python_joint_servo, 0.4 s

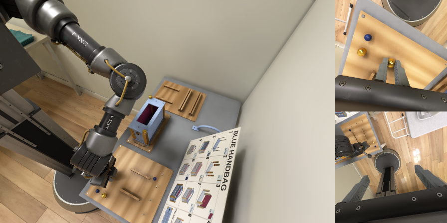R joints 136 27 -95 137 -68 39 -154, 336 -154 516, 0 0 -100, 0 -100 0, 110. L joints 65 7 -110 88 -65 -25 13, 403 61 29, 1 0 -100, -38 93 -1, 17. Torso joints 860. Camera 676 56 735, -29 50 -82, 85 53 2
right.servo_j([2.379, 0.469, -1.657, 2.386, -1.190, 0.688, -2.689])
right.gripper.move(0.110)
left.servo_j([1.130, 0.123, -1.925, 1.541, -1.141, -0.434, 0.219])
left.gripper.move(0.017)
torso.move(0.860)

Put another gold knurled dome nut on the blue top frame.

left.servo_j([1.263, 0.300, -1.892, 1.823, -1.233, -0.386, 0.894])
left.gripper.move(0.000)
